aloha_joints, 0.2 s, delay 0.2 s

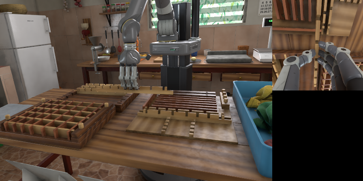R joints -16 34 -12 110 7 37 -32, 594 59 146, 9 3 -99, 96 27 10, 4, tips 0 -17 175, 30 10 178, 0 10 178, -30 10 178. Torso joints 830. Base. Camera 1355 626 418, -78 -55 -30, -56 82 -6
[-0.273, 0.597, -0.213, 1.924, 0.115, 0.638, -0.565, 0.03, 0.000, -0.017, 0.175, 0.030, 0.010, 0.178, 0.000, 0.010, 0.178, -0.030, 0.010, 0.178, 0.830, 0.000, 0.000, 0.000]

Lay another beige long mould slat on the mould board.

[0.004, 0.562, -0.167, 1.993, 0.188, 0.566, -0.843, 0.00, 0.000, 0.005, 0.165, 0.030, -0.001, 0.173, 0.000, -0.002, 0.172, -0.030, -0.001, 0.173, 0.829, 0.000, 0.000, 0.000]
